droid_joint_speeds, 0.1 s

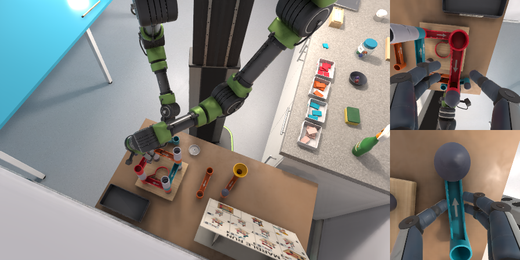R joints -19 -40 96 -46 -33 -126, 181 -256 828, -7 -20 -98, -99 9 5, 21, tips 0 -18 144, 12 19 146, -12 19 146. L joints -57 30 67 30 -75 124, 368 -309 1054, 2 5 -100, -35 -93 -5, 49, tips 0 34 145, 12 -32 146, -12 -32 146. Torso joints 843. Base. Camera 736 -95 2065, -45 1 -89, -3 100 3

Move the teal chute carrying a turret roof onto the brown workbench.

[0.00, 0.00, 0.00, 0.00, 0.00, 0.00, 0.96, 0.000, 0.000, 0.000, 0.000, 0.000, 0.000, 0.000, 0.000, 0.000, -0.01, 0.01, -0.26, 0.05, 0.20, -0.16, 0.61, 0.000, 0.000, 0.000, 0.000, 0.000, 0.000, 0.000, 0.000, 0.000, 0.000, 0.000, 0.000, 0.00]
